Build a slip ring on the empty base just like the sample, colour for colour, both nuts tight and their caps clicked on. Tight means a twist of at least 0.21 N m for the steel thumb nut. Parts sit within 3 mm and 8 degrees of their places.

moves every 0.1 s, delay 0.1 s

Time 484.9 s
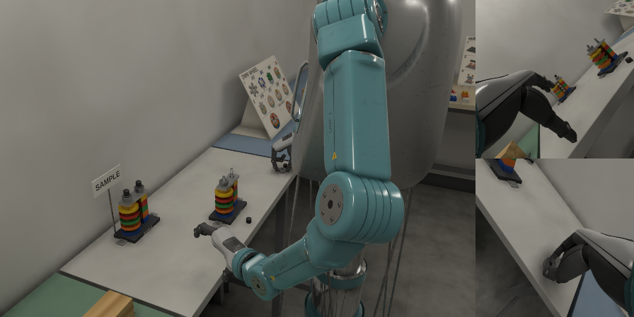C526 R536671587501600500401500511013t516526625i516564626m506543574e612572591 L482654446459577549549564441096t515512623i521394624m504394625e538576373

Rt500508498m500500497
Ri501492498m500500497
R500500500m500500497
Rm500500497
hold
Rm500500497
hold
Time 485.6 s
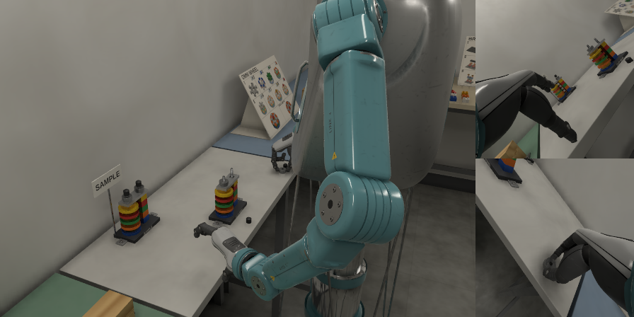C526 R536671587500600500401500511012t515527624i515564625m507544568e612572590 L482654446459577549549564441096t515512623i521394624m504394625e538576373

hold
Rm500500497
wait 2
R500499500m500501499
hold
R500498500
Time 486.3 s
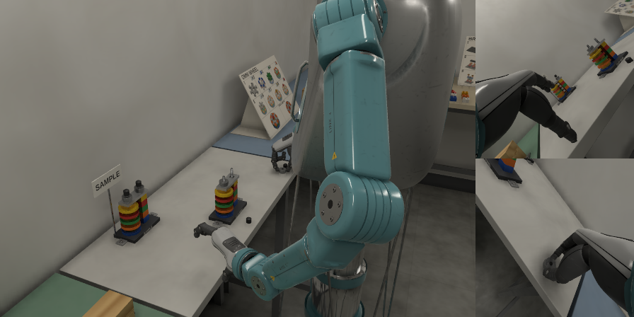C526 R536671587501600500401500511012t515527624i515564625m507544563e612572590 L482654446459577549549564441096t515512623i521394624m504394625e538576373

R500496500
R500494500
R500491500
R500487500
R499483498500499500500
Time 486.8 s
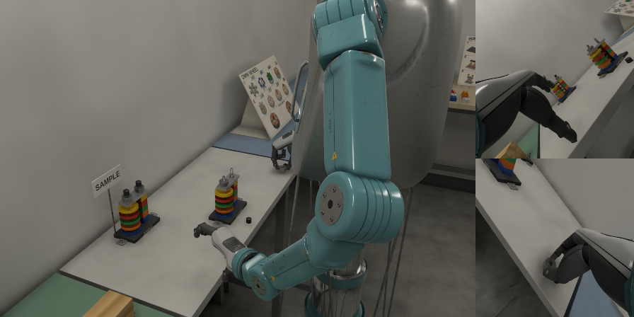C526 R536668587500600500401500511012t515527624i515564625m507545563e613571592 L482654446459577549549564441096t515512623i521394624m504394625e538576373

R497482496
R494481492500497500500
R491481488500496500500
R485482481500494500500
R481485476500493500500
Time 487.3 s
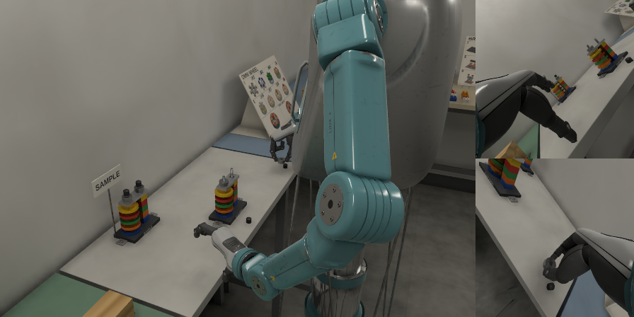C526 R534659584500600501400500507012t515527624i515564625m507545563e614566595 L482654446459577549549564441096t515512623i521394624m504394625e538576373

R480485474499492500500
R480484473499492500500
R480485473500491500500
R479486472500491500500
R479484473500492500500
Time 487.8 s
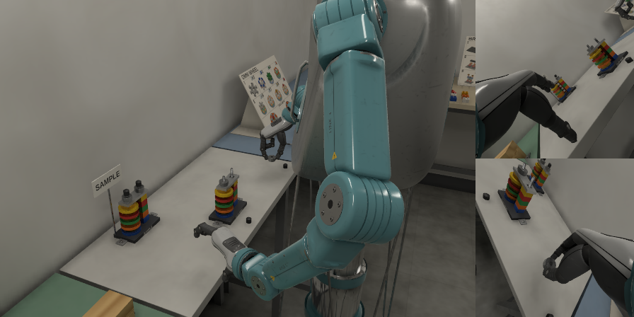C526 R524651571500600501400500493012t515527624i515564625m507545563e607568598 L482654446459577549549564441096t515512623i521394624m504394625e538576373

R480482474499492500500
R481483475499492500500
R481485476500491500500
R481486475500491500500
R481486475499492500500
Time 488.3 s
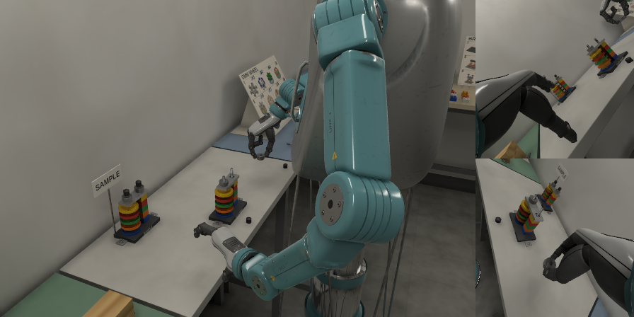C526 R514642557500600500402501478012t515527624i515564625m507545563e597572597 L482654446459577549549564441096t515512623i521394624m504394625e538576373

R481485474499492500500e476510496
R481486474500492501500
R481487475500494501500
R481490477500495500500
R482494478500496500500
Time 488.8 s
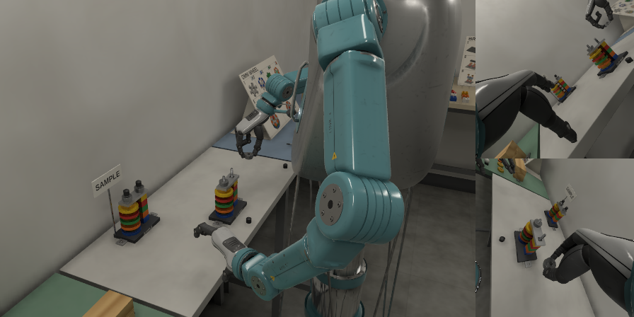C526 R504635544500600500406500465012t515527624i515564625m507545563e585578594 L482654446459577549549564441096t515512623i521394624m504394625e538576373

R483497479
R485499480499499500500
R486500483
R489501485
R491501488
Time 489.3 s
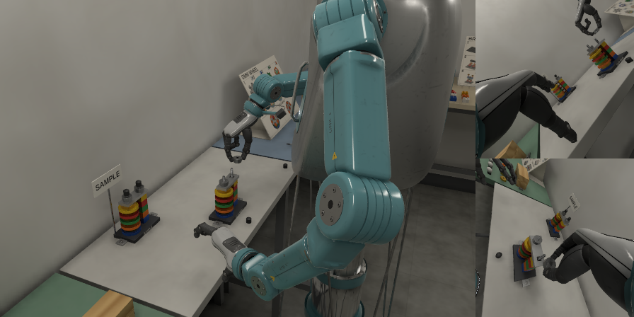C526 R495634533500600500408500461012t515527624i515564625m507545563e575584587 L482654446459577549549564441096t515512623i521394624m504394625e538576373

R493501490
R495502493
R497503496
R498504499
hold
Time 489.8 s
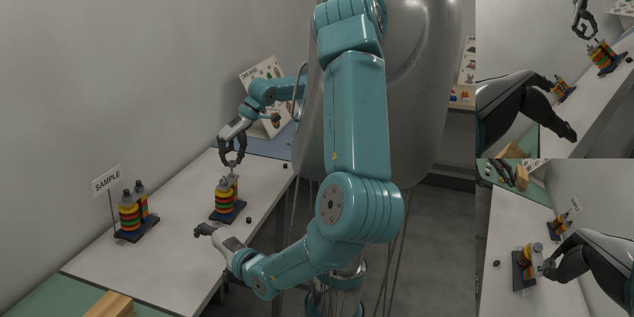C526 R492635528500600500408500461012t515527624i515564625m507545563e571587583 L482654446459577549549564441096t515512623i521394624m504394625e538576373

hold
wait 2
R500501500
R500502500
R500502500
hold
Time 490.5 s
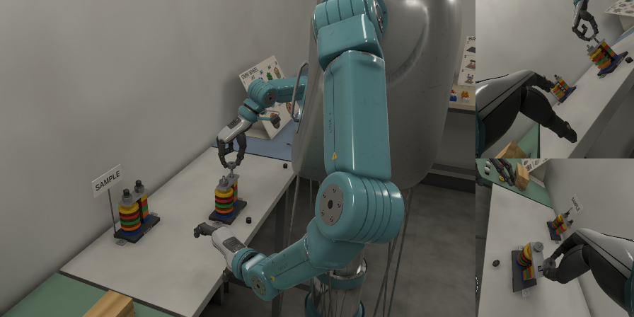C526 R491636528500600500408500461012t515527624i515564625m507545563e571587582 L482654446459577549549564441096t515512623i521394624m504394625e538576373

R500501500
R500502500
hold
R500502499
R500502499
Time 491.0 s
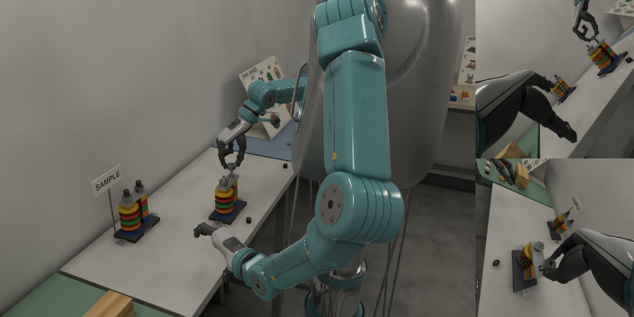C526 R491637528500600500408500461012t515527624i515564625m507545563e572587582 L482654446459577549549564441096t515512623i521394624m504394625e538576373

R500502500
R500502501
R500503500
R501504500
R501504500
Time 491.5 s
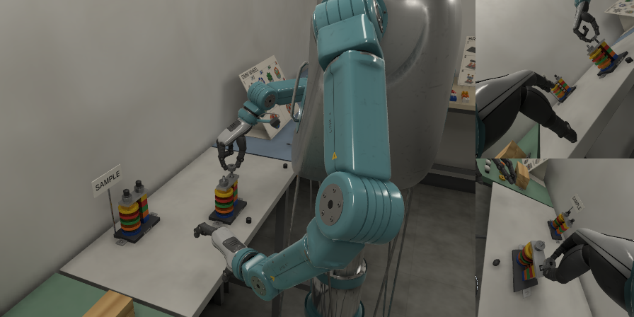C526 R491638528500600500408500461012t515527624i515563625m507545563e572588582 L482654446459577549549564441096t515512623i521394624m504394625e538576373

R501503500
R500503500
R500504500
R500504500
R501503500
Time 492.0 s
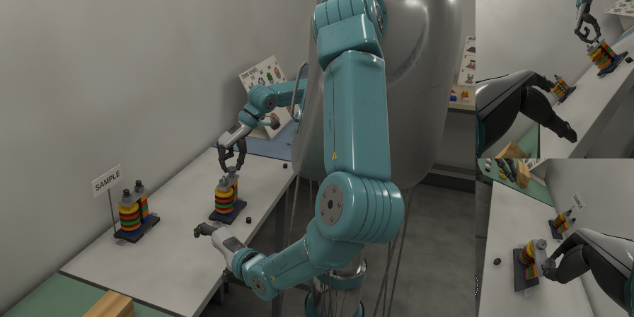C526 R492640528500600500408500461012t515527624i515564625m507545563e572588581 L482654446459577549549564441096t515512623i521394624m504394625e538576373

R501502500
R501502500
R500502500
hold
R500501500
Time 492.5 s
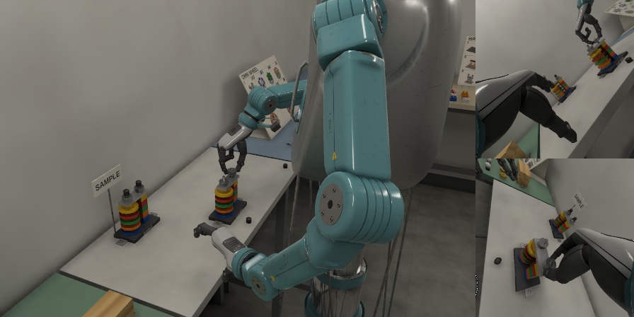C526 R492641528500600500408500461012t515527624i515564625m507545563e572588581 L482654446459577549549564441096t515512623i521394624m504394625e538576373

R500502500
hold
R500502499
R500500500
R500499500
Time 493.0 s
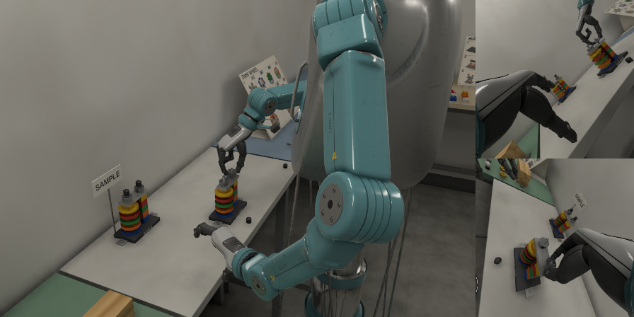C526 R492642528500600500408500461012t515527624i515564625m507545563e572588581 L482654446459577549549564441096t515512623i521394624m504394625e538576373

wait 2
Rt502508498i501492498
hold
Rt500506499i501494499m500500501
Rt499497500i500503500m500500502
Rt499495500i501505500m500500503
Rt495497500i505503500
Rt489501500i511499500m500500502
Rt485506500i514494500m500500502
Rt487507500i512493500
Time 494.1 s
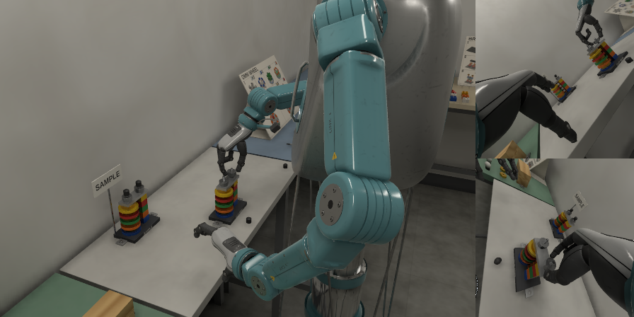C526 R492642528500600500408500461018t509524624i521567626m507545566e572588581 L482654446459577549549564441096t515512623i521394624m504394625e538576373

Rt495508500i504492499m500500502
Rt503509499i497491498
Rt508510499i494490498
Rt508506500
Rt508504500i496494498m500500501
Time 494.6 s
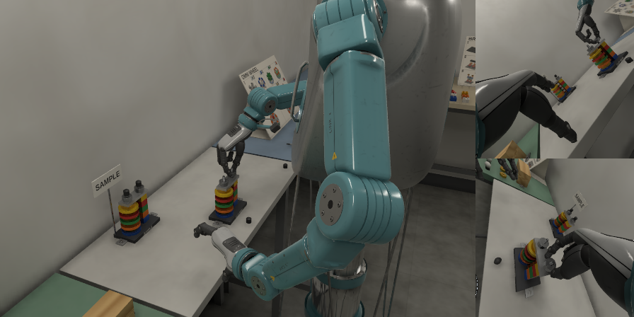C526 R492642528500600500408500461002t500534624i529557625m507545568e572588581 L482654446459577549549564441096t515512623i521394624m504394625e538576373

Rt508504500i495495498
Rt509504499i494496497
Rt510505499i494495498
Rt511505498i494495497
Rt511506498i494494498
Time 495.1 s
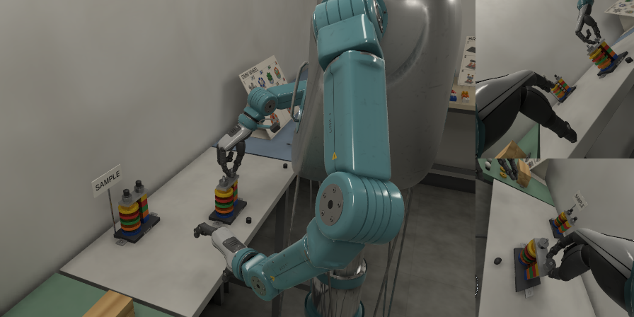C526 R492642528500600500408500461007t504531624i524560626m507545569e572588581 L482654446459577549549564441096t515512623i521394624m504394625e538576373

Rt510507498i494493498
Rt509508498
Rt504499500i496501500
Rt503497499i499503499
Rt501496499i499505499
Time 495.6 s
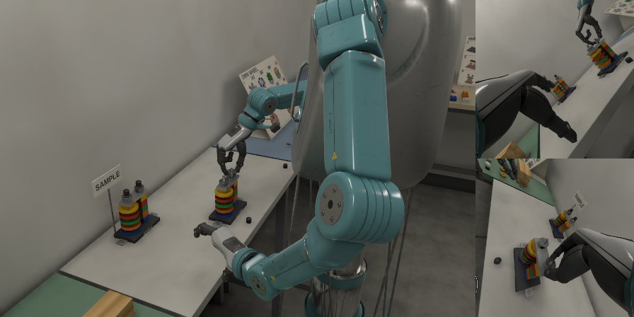C526 R492642528500600500408500461013t513527624i516564626m507545569e572588581 L482654446459577549549564441096t515512623i521394624m504394625e538576373

Rt498497500i503503500
Rt491500500i509501500
Rt486504500i514496500
Rt485508500i513493500
Rt492508500i507492500
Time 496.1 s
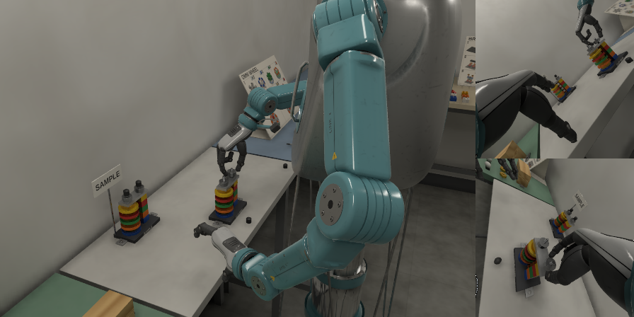C526 R492642528500600500408500461016t506524624i524567625m507545569e572588581 L482654446459577549549564441096t515512623i521394624m504394625e538576373

Rt500509500i500491499
Rt507510500i495490498
Rt508509499i494491497
Rt508505500i495494498
Rt508504499i495495498
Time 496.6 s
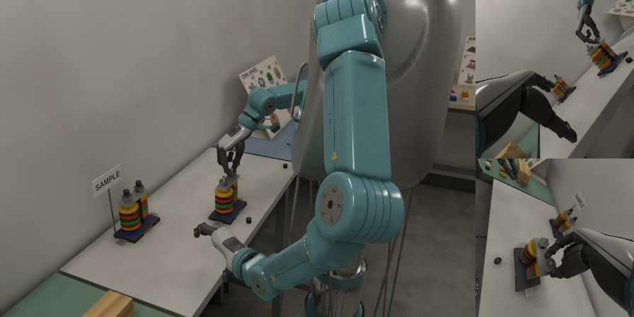C526 R492642528500600500408500461002t500534624i529557625m507545569e572588581 L482654446459577549549564441096t515512623i521394624m504394625e538576373

Rt509504499i495495498
R500500500t510504499i494495498
Rt511505498i494495497
Rt511506498i494494497
Rt511507498i494493497
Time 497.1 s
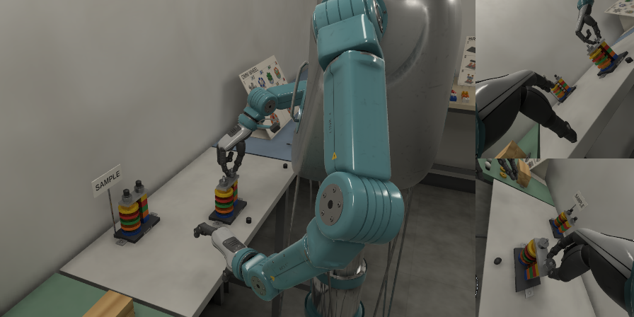C526 R492642528500600500408500461008t505530624i523561626m507545569e572588581 L482654446459577549549564441096t515512623i521394624m504394625e538576373

Rt510508498i495492498
Ri497492498
Rt503498500i498502500
Rt501496500i500505500
Rt499496500i501504500
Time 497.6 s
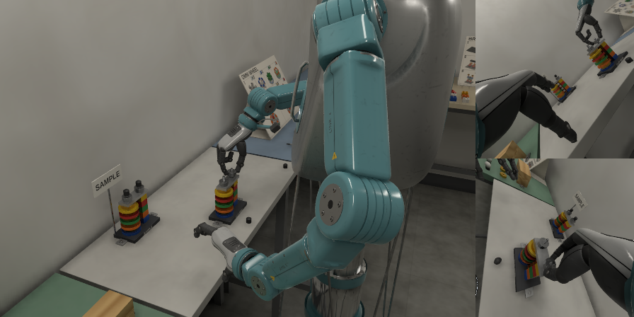C526 R492642528500600500408500461012t514527624i515564626m507545569e572588581 L482654446459577549549564441096t515512623i521394624m504394625e538576373

Rt493498500i506502500
Rt488502500i512498500
Rt485507500i514494500
Rt489509500i510492500
Rt497509499i503492499
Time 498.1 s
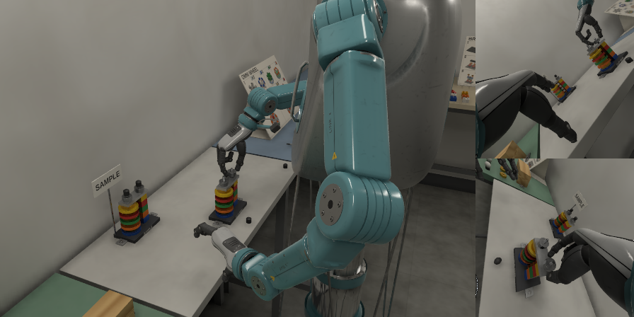C526 R492642528500600500408500461015t503525625i527565626m507545569e572588581 L482654446459577549549564441096t515512623i521394624m504394625e538576373

Rt505510499i497491498
Rt508510499i494490497
Rt508505500i495493498
Rt508505500i495494498
Rt509504499i495495498
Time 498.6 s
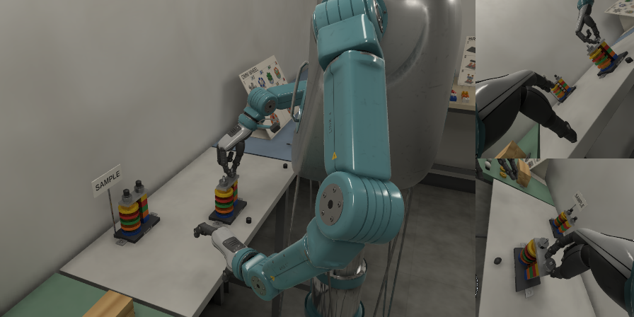C526 R492642528500600500408500461003t501534624i529558625m507545569e572588581 L482654446459577549549564441096t515512623i521394624m504394625e538576373

Rt510504499i495495498
Rt511505498i494495497
Rt511506498i493494497
Rt511507498i493494497
R500500500t511508498i495493498
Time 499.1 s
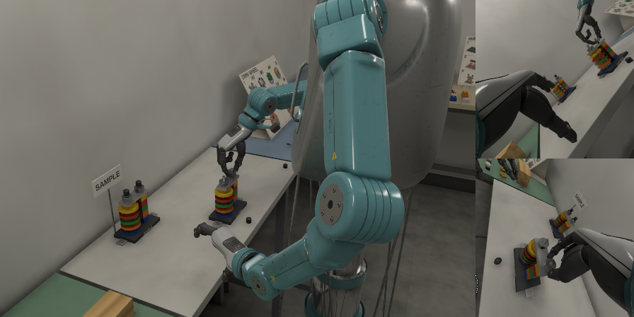C526 R492642528500600500408500461009t506529624i522562626m507545569e572588581 L482654446459577549549564441096t515512623i521394624m504394625e538576373

Ri497492498
Rt504499500i497501500
Rt502496500i499504500
Rt501496500i500505500
Rt497497500i504503500
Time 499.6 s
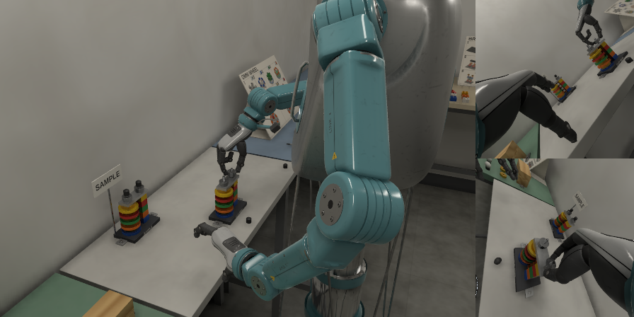C526 R492642528500600500408500461015t514525624i515565626m507545569e572588581 L482654446459577549549564441096t515512623i521394624m504394625e538576373

Rt490501500i510499500
Rt485505500i513495500
Rt486508500i512492500
Rt494509499i506492499
Rt502509499i499491498
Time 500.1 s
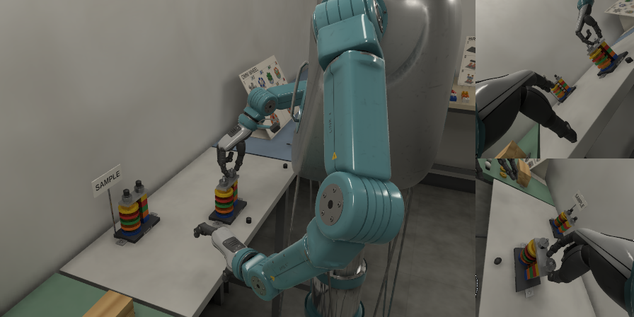C526 R492642528500600500408500461012t500527625i529564626m507545569e572588581 L482654446459577549549564441096t515512623i521394624m504394625e538576373

Rt507510499i494490498
Rt509506500
hold
Rt508505500i495495498
Rt509505499i495495497
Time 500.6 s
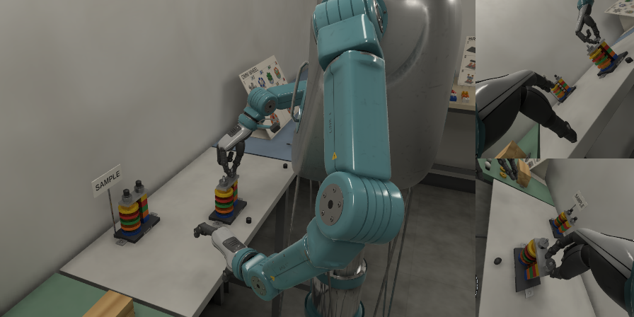C526 R492642528500600500408500461003t501533624i528557626m507545569e572588581 L482654446459577549549564441096t515512623i521394624m504394625e538576373

Rt510505499i494495497
Rt512505498i494495497
Rt512506498i494494497
Rt511507498i494493498
Rt510509498i495492498
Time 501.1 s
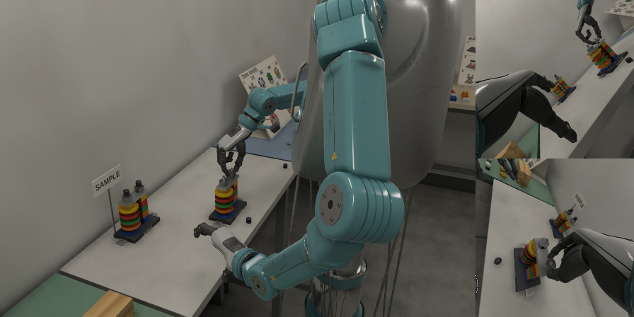C526 R492642528500600500408500461010t508528624i521562626m507545569e572588581 L482654446459577549549564441096t515512623i521394624m504394625e538576373

Rt505500500i496501500
Rt503498500i498503500
Rt501496499i499505499
Rt499497499i502503499
Rt493499500i508501500
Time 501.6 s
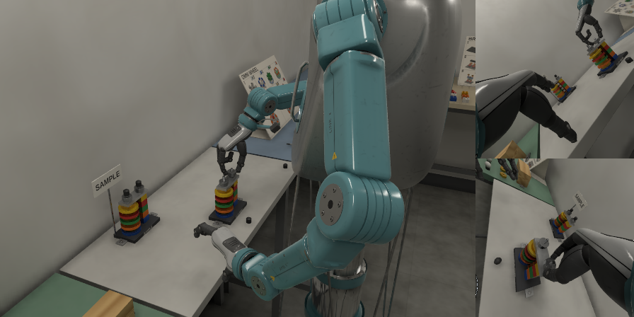C526 R492642528500600500408500461016t514525624i515566626m507545569e572588581 L482654446459577549549564441096t515512623i521394624m504394625e538576373

Rt487503500i513497500
Rt485507500i514493500
Rt490508500i508492500
Rt498509500i501492499
Rt505510499i495491498
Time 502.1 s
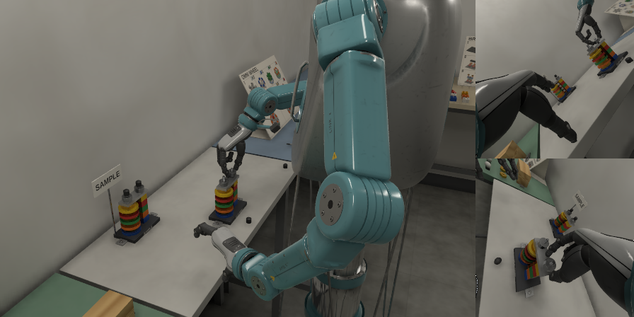C526 R492642528500600500408500461010t499529624i531562625m507545569e572588581 L482654446459577549549564441096t515512623i521394624m504394625e538576373

Rt508510499i494490498
Rt509505500i496494499
Ri496494498
Rt509504499i495495497
Rt510505499i494495497
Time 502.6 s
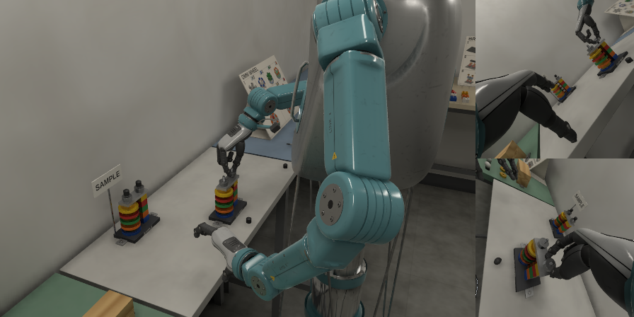C526 R492642528500600500408500461003t501533624i528557626m507545569e572588581 L482654446459577549549564441096t515512623i521394624m504394625e538576373

Rt511505498i494495497
Rt512506498i494495497
Rt511507498i494494498
R500500500t510508498i495493498
Rt508509498
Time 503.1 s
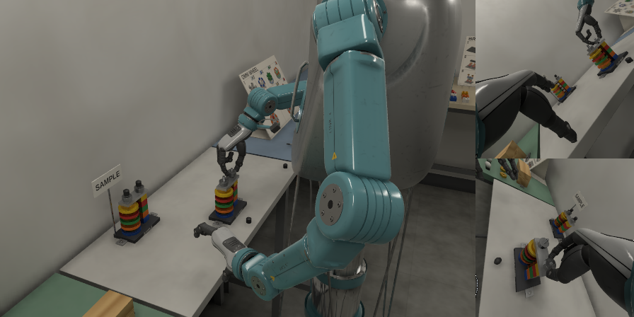C526 R492642528500600500408500461011t509528624i520563625m507545569e572588581 L482654446459577549549564441096t515512623i521394624m504394625e538576373

Rt504499500i498501500
Rt502496500i499504500
Ri500505500
Rt495498500i504503500
Rt489501500i511499500
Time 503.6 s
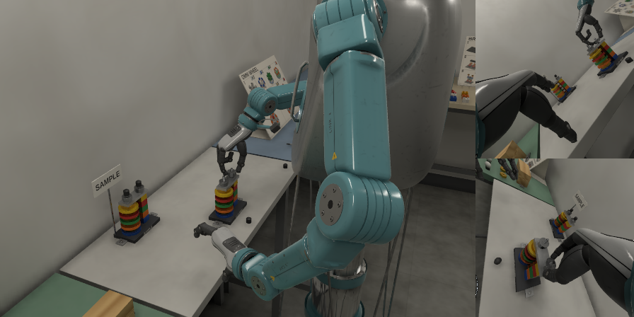C526 R492642528500600500408500461017t514524624i516567626m507545569e572588581 L482654446459577549549564441096t515512623i521394624m504394625e538576373

Rt485506500i514494500
Rt487508500i511492500
Rt495509499i504492499
Rt503509499i497491498
Rt508510499i494490498
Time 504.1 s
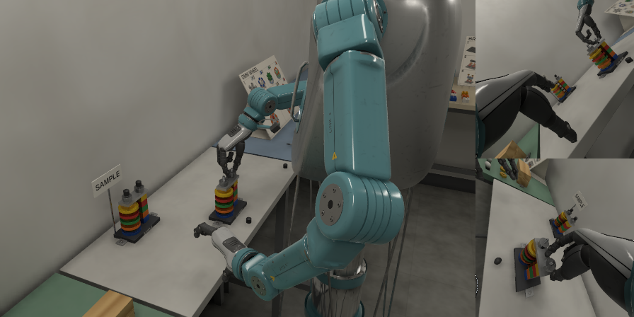C526 R492642528500600500408500461007t498530624i531560626m507545569e572588581 L482654446459577549549564441096t515512623i521394624m504394625e538576373

Rt509506500i495493499
Rt508505500
Rt509505500i496495498
Rt510504499i495495497
Rt511505499i494495497
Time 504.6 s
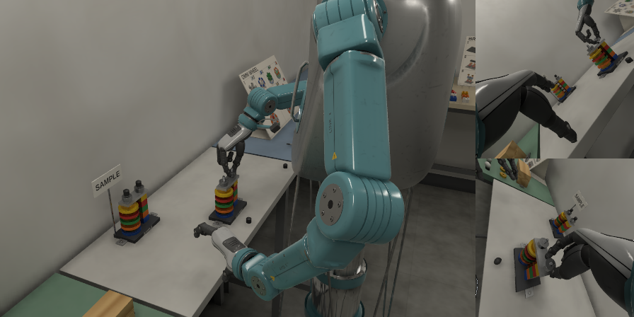C526 R491642528500600500408500461004t501533624i528558626m507545569e572588581 L482654446459577549549564441096t515512623i521394624m504394625e538576373

Rt511505498i493495497
Rt511506498i493494497
Rt511508498i494493498
Rt510509498
Rt505500500i497501500
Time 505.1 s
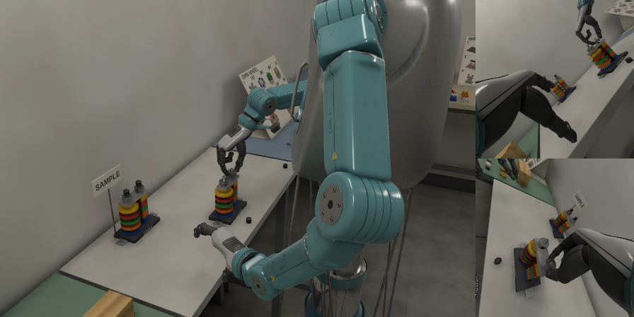C526 R492642528500600500408500461012t510527624i518563626m507545569e572588581 L482654446459577549549564441096t515512623i521394624m504394625e538576373

Rt503497500i499503500
Rt501496499i499505499
Rt498497499i503503499
Rt491500500i508501500
Rt486504500i513496500
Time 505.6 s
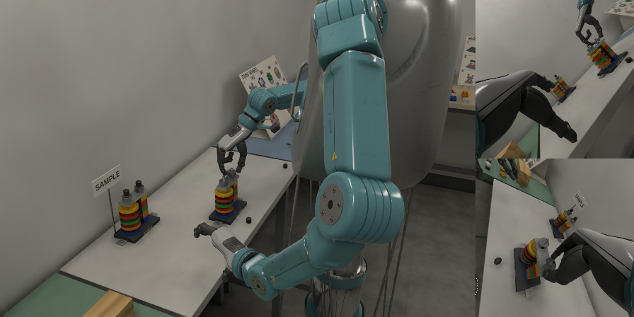C526 R492642528500600500408500461018t514523624i516567625m507545569e572588581 L482654446459577549549564441096t515512623i521394624m504394625e538576373

Rt485508500i513493500
Rt492508500i508492500
Rt500509500i500492499
Rt507510499i495490498
Rt508509499i494490498
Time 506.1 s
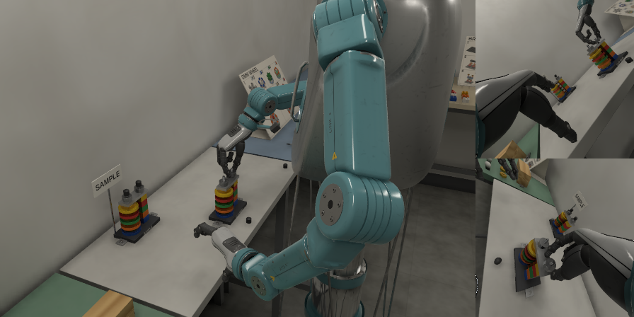C526 R492642528500600500408500461005t498532624i531559625m507545569e572588581 L482654446459577549549564441096t515512623i521394624m504394625e538576373

Rt508505500i496494499
Rt508505500i495495498
Rt509504499
Rt510505499i494495497
Rt511505498i494495497
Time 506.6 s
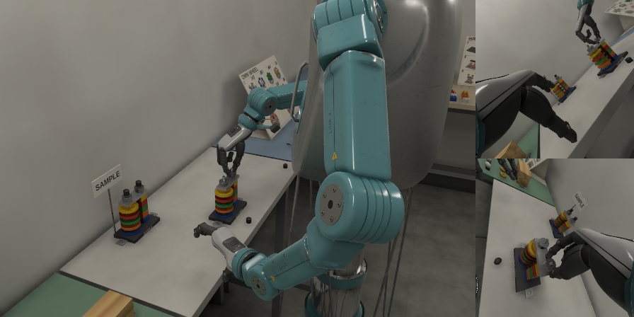C526 R492642528500600500408500461005t502532624i526559626m507545569e572588581 L482654446459577549549564441096t515512623i521394624m504394625e538576373

Rt512506498i494495497
R500500500501500500500t511507498i494494498
Rt510508498i495493498
R500500500t508509498
Rt504498500i498502500
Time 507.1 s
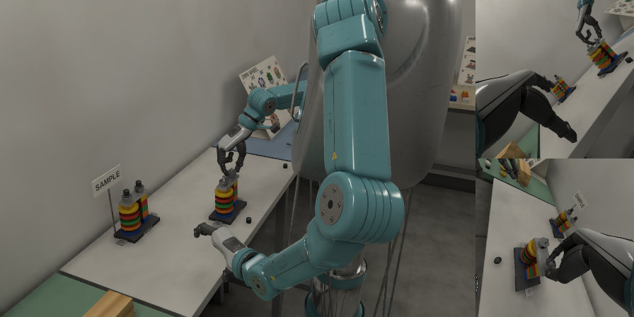C526 R492642528500600500408500461012t511527624i517563626m507545569e572588581 L482654446459577549549564441096t515512623i521394624m504394625e538576373

Rt502496500i499505500
Rt499496500i501505500
Rt493498500i506502500
Rt488502500i512497500
Rt485507500i514493500
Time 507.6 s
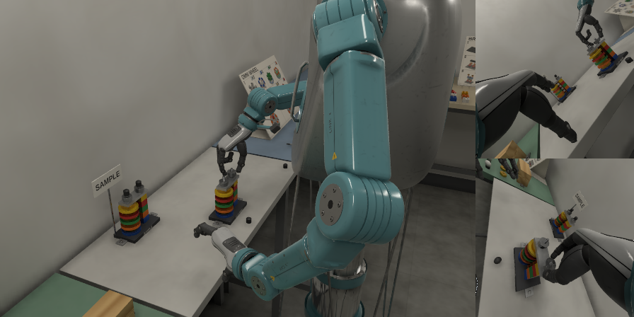C526 R492642528500600500408500461019t512523624i518568626m507545569e572588581 L482654446459577549549564441096t515512623i521394624m504394625e538576373

Rt489509499i510492499
Rt497509499i503492499
Rt505509499i497491498
Rt508509499i494490498
Rt508506500i495494498
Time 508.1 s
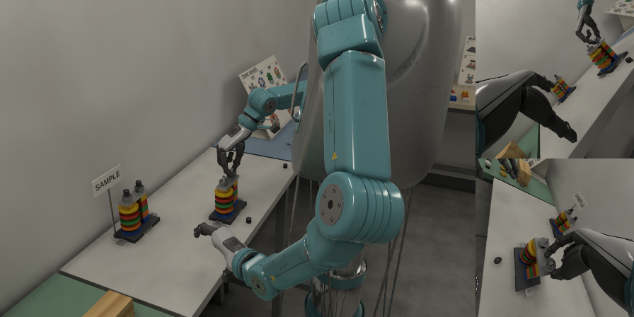C526 R492642528500600500408500461003t500533624i530557625m507545569e572588581 L482654446459577549549564441096t515512623i521394624m504394625e538576373

Rt508505500i495494498
Rt509505500i495495498
Rt509504499i494495498
Rt511505499i494495498
Rt512506498i494495497
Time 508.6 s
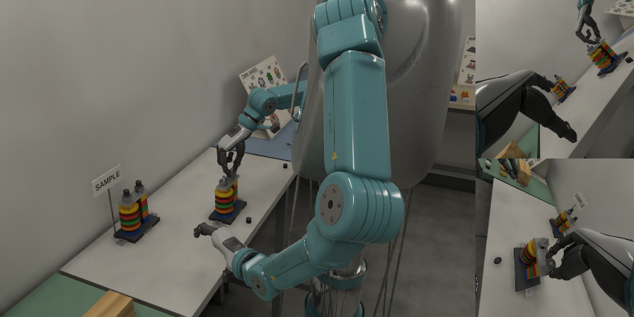C526 R492642528500600500408500461006t502531624i526559626m507545569e572588581 L482654446459577549549564441096t515512623i521394624m504394625e538576373

Rt512507498i494494497
Rt511508498i494493497
Rt509509498
Rt504499500i497501500
Rt502497499i499504500
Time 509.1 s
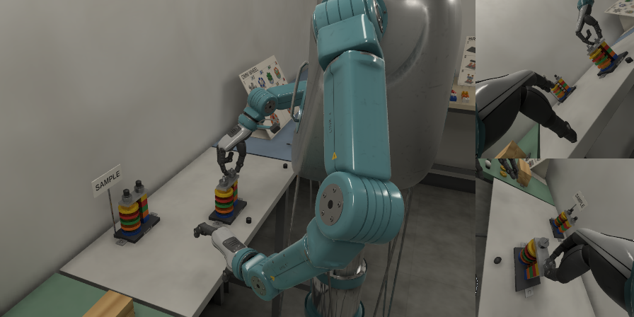C526 R492642528500600500408500461012t513527625i516563625m507545569e572588581 L482654446459577549549564441096t515512623i521394624m504394625e538576373

Rt501496499i500505500
Rt496497500i504503500
Rt490500500i510499500
Rt485505500i513495500
Rt486508500i512492500
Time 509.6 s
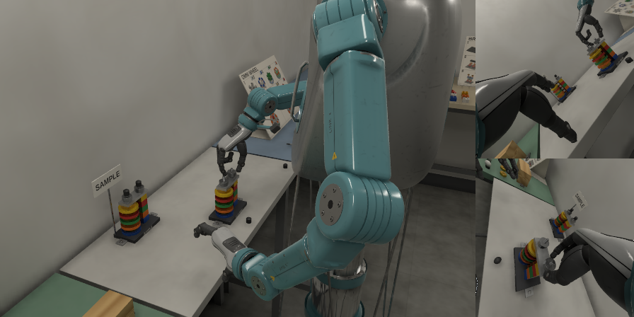C526 R492642528500600500408500461019t510523624i520568626m507545569e572588581 L482654446459577549549564441096t515512623i521394624m504394625e538576373

Rt494509500i506492500
Rt502510500i499491499
Rt508510499i495490497
Rt509506500i495493498
Ri495494498
